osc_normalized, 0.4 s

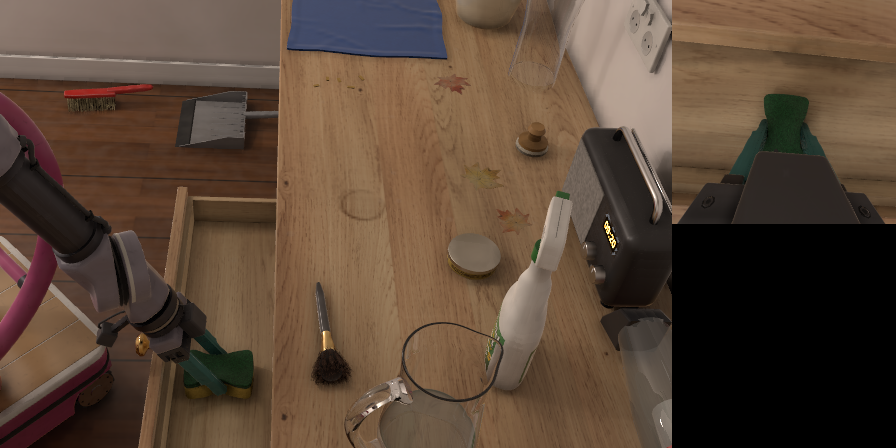R 298 -724 682, 35 -35 -87, -71 -71 0, 44. Camera -123 -1244 1652, 55 44 -70, 68 -73 7

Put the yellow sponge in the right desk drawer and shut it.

[-0.001, 0.003, -0.053, 0.000, 0.000, 0.000, -0.04]
